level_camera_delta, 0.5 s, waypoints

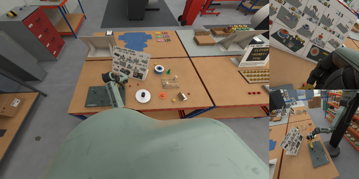R -119 729 502, 0 100 1, 64 -1 76, 12, tips 12 40 147, 31 76 150, 8 67 147, -13 51 67. Base. Head -26 59. Camera 859, 0 86 51, 100 0 0

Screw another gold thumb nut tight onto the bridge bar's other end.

R495499504499521499488t511528489i497485495m499493496r500500500 B500500500
